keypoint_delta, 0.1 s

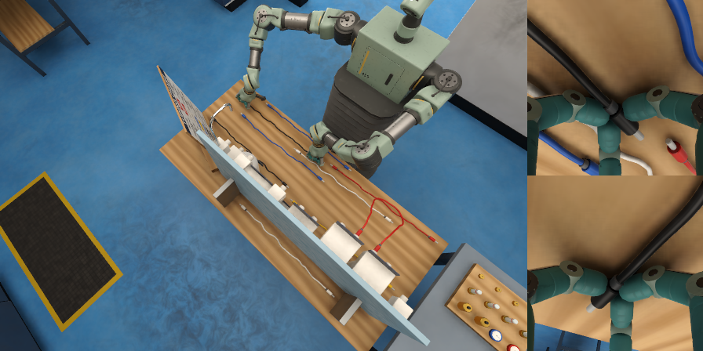R -177 1298 904, -25 95 16, -70 -7 -71, 9, tips 0 -16 132, 8 7 131, -5 9 130. L 220 1300 528, 10 98 -20, 70 7 71, 9, tips 0 15 131, 9 -8 130, -6 -9 130. Base. Camera 1301, -5 94 33, 100 5 0

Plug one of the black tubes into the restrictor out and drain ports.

R499482501495500493507501505t500510495i492493494m505491494 L500482500494499493507501505t500489494i491508492m507509492 B500500500
